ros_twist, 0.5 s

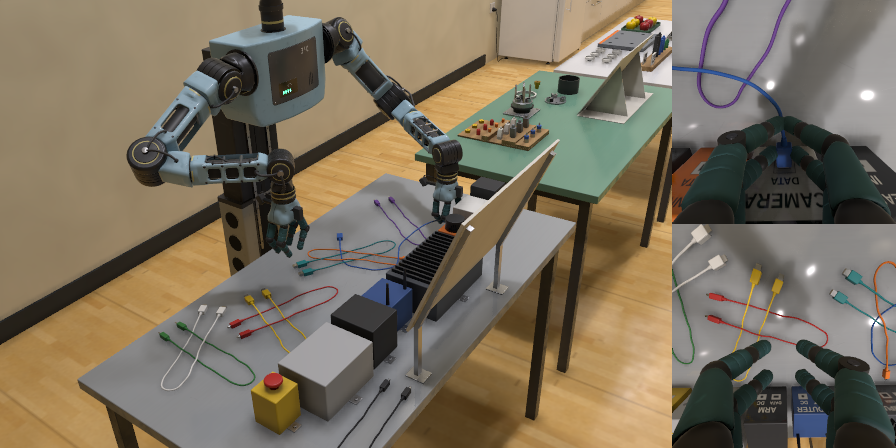R 310 -298 179, 0 0 -100, 0 100 0, 25, tips 19 -21 131, 19 20 131, -19 20 131, -19 -20 131. L 464 232 47, 2 1 -100, 1 100 1, 0, tips 19 5 130, 19 -5 131, -19 -13 131, -19 14 130. Base. Camera 1320 -1342 1051, -55 67 -49, 79 61 -6

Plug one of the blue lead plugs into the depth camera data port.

right_twist: {linear: {x: 0.001, y: 0.000, z: 0.000}, angular: {x: 0.00, y: 0.00, z: 0.00}}
right_gripper: {position: 0.025}
right_thumb: {thumb_x: 0.000, thumb_y: 0.000, thumb_z: 0.000}
right_index: {index_x: 0.000, index_y: 0.000, index_z: 0.000}
right_middle: {middle_x: 0.000, middle_y: 0.000, middle_z: 0.000}
right_ring: {ring_x: 0.000, ring_y: 0.000, ring_z: 0.000}
left_twist: {linear: {x: -0.013, y: 0.001, z: -0.001}, angular: {x: 0.00, y: 0.00, z: 0.00}}
left_gripper: {position: 0.000}
left_thumb: {thumb_x: 0.000, thumb_y: 0.000, thumb_z: 0.000}
left_index: {index_x: 0.000, index_y: 0.000, index_z: 0.000}
left_middle: {middle_x: 0.000, middle_y: 0.000, middle_z: 0.000}
left_ring: {ring_x: 0.000, ring_y: 0.000, ring_z: 0.000}
cmd_vel: {linear: {x: 0.000, y: 0.000}, angular: {z: 0.000}}
